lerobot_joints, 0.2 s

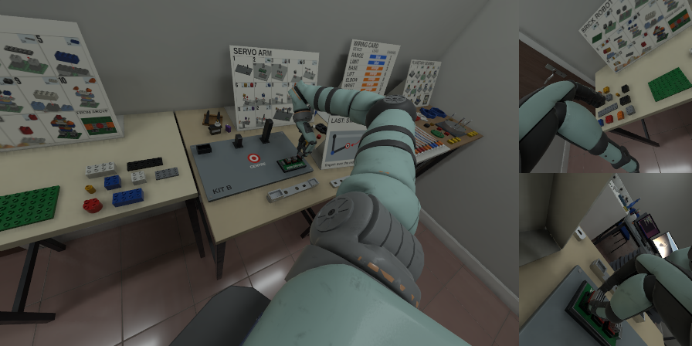R joints 37 101 -46 75 -122 152 -56, 307 -567 853, -9 17 -98, -91 38 15, 6, tips 14 26 104, 13 49 105, 5 38 52. L joints 106 89 -54 118 123 -107 90, 492 251 1102, 0 0 -100, -100 0 0, 81, tips 13 10 103, 18 -89 104, 3 -90 105. Torso joints 155. Base. Head -49 41. Camera 174 -65 1262, 32 -57 -75, -73 -66 18
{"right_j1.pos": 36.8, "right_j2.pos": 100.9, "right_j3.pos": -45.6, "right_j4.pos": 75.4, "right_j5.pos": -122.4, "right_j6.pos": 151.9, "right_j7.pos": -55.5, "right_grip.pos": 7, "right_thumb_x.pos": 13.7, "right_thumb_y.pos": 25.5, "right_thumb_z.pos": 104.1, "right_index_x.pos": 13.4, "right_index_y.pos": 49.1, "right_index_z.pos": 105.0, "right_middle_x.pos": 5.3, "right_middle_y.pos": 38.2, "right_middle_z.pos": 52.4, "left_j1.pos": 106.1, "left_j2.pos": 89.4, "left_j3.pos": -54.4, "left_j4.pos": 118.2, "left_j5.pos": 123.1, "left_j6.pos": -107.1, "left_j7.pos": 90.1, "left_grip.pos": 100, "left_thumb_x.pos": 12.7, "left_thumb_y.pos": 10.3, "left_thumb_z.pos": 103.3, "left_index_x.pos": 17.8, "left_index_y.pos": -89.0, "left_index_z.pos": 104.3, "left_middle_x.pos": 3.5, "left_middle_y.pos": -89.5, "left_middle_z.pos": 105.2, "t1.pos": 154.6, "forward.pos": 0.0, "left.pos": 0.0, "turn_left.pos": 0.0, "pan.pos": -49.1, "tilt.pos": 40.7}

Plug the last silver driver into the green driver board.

{"right_j1.pos": 37.1, "right_j2.pos": 100.7, "right_j3.pos": -45.9, "right_j4.pos": 75.9, "right_j5.pos": -123.0, "right_j6.pos": 151.4, "right_j7.pos": -56.7, "right_grip.pos": 0, "right_thumb_x.pos": 13.7, "right_thumb_y.pos": 36.5, "right_thumb_z.pos": 101.1, "right_index_x.pos": 14.9, "right_index_y.pos": 40.2, "right_index_z.pos": 102.3, "right_middle_x.pos": 5.2, "right_middle_y.pos": 38.2, "right_middle_z.pos": 52.3, "left_j1.pos": 106.1, "left_j2.pos": 89.4, "left_j3.pos": -54.4, "left_j4.pos": 118.2, "left_j5.pos": 123.1, "left_j6.pos": -107.1, "left_j7.pos": 90.1, "left_grip.pos": 100, "left_thumb_x.pos": 12.7, "left_thumb_y.pos": 10.3, "left_thumb_z.pos": 103.3, "left_index_x.pos": 17.8, "left_index_y.pos": -89.0, "left_index_z.pos": 104.3, "left_middle_x.pos": 3.5, "left_middle_y.pos": -89.5, "left_middle_z.pos": 105.2, "t1.pos": 154.6, "forward.pos": 0.0, "left.pos": 0.2, "turn_left.pos": 0.0, "pan.pos": -49.1, "tilt.pos": 40.7}
